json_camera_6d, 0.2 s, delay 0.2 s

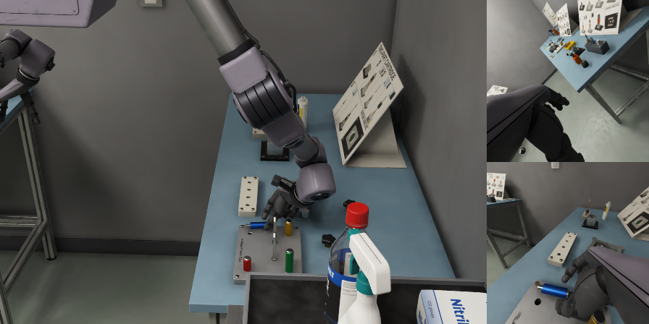R 62 147 1527, -49 78 39, 5 -42 91, 17, tips 15 23 125, 22 67 126, 5 43 74, -11 40 66, -27 38 60. L -665 -125 1788, 2 92 39, 99 4 -14, 96, tips 15 12 123, 26 -105 124, 5 -106 125, -16 -106 122, -40 -102 103. Base. Camera 898, 0 -88 -48
{"right": {"position": [0.062, 0.147, 1.527], "rotation": [-0.869, -0.464, -0.172, 0.047, -0.423, 0.905], "gripper": 0.017, "thumb": [0.015, 0.023, 0.125], "index": [0.022, 0.067, 0.126], "middle": [0.005, 0.043, 0.074], "ring": [-0.011, 0.040, 0.066], "little": [-0.027, 0.038, 0.060]}, "left": {"position": [-0.665, -0.125, 1.788], "rotation": [0.147, -0.389, 0.909, 0.989, 0.038, -0.144], "gripper": 0.096, "thumb": [0.015, 0.012, 0.123], "index": [0.026, -0.105, 0.124], "middle": [0.005, -0.106, 0.125], "ring": [-0.016, -0.106, 0.122], "little": [-0.040, -0.102, 0.103]}, "base": [0.000, 0.000, 0.000]}

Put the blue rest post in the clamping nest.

{"right": {"position": [0.058, 0.155, 1.530], "rotation": [-0.870, -0.462, -0.171, 0.046, -0.422, 0.905], "gripper": 0.005, "thumb": [0.015, 0.031, 0.125], "index": [0.021, 0.057, 0.126], "middle": [0.005, 0.043, 0.074], "ring": [-0.011, 0.040, 0.066], "little": [-0.027, 0.038, 0.059]}, "left": {"position": [-0.665, -0.124, 1.788], "rotation": [0.147, -0.389, 0.909, 0.989, 0.037, -0.144], "gripper": 0.096, "thumb": [0.015, 0.012, 0.123], "index": [0.026, -0.105, 0.124], "middle": [0.005, -0.106, 0.125], "ring": [-0.016, -0.106, 0.122], "little": [-0.040, -0.102, 0.103]}, "base": [0.000, 0.000, 0.000]}
